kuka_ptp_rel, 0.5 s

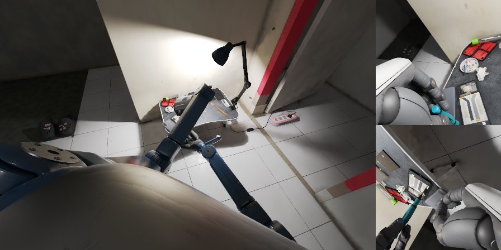R joints 24 -2 -58 67 85 -18 110, 654 372 363, 32 87 38, 13 35 -93, 0, tips 46 111 135, 41 156 173, 7 57 91, -14 54 83, -31 53 78. L joints 26 6 -6 87 -34 -112 85, 737 392 385, 3 4 -100, 8 -100 -3, 4, tips 22 -55 177, 34 -80 178, 9 -81 177, -14 -61 79, -32 -60 72. Torso joints 5. Camera 123 38 1114, 57 31 -76, 47 -88 0

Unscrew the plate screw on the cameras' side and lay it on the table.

R: PTP_REL {A1 -0.02, A2 -0.03, A3 0.02, A4 -0.08, A5 0.11, A6 0.00, A7 -0.19}
L: PTP_REL {A1 4.11, A2 -6.72, A3 8.32, A4 -7.12, A5 -9.71, A6 -2.21, A7 7.18}
L: GRIP(0.0)
